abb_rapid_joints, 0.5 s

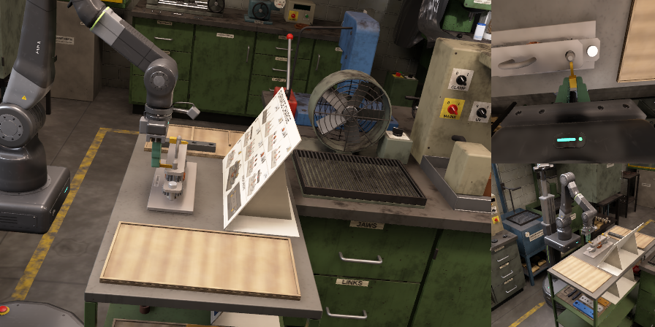R joints 2 20 103 0 57 -2, 435 -80 116, 1 -1 -100, 1 -100 1, 13. Torso joints 480. Base. Camera 540 -1416 737, 9 91 -41, 99 -3 13
MoveAbsJ [2.0,19.8,103.0,-0.5,56.5,-2.1], vmax, fine, tool0;
g_MoveTo 12.9;
Set_torso [480.0];
Set_base [0.0,0.0,0.0];

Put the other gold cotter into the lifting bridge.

MoveAbsJ [1.9,20.2,102.4,-0.5,56.8,-2.0], vmax, fine, tool0;
g_MoveTo 6.9;
